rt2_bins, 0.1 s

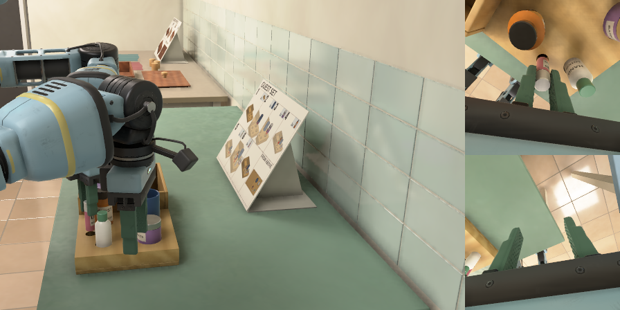R 522 -300 1006, 1 0 -100, -13 -99 0, 59. L 392 30 903, 0 1 -100, 60 -80 -1, 19. Base. Camera 598 -1041 1391, 9 94 -33, 100 -9 2

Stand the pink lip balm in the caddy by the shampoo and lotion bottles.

0 128 128 128 128 128 128 118 128 128 126 128 128 128 229 128 128 128
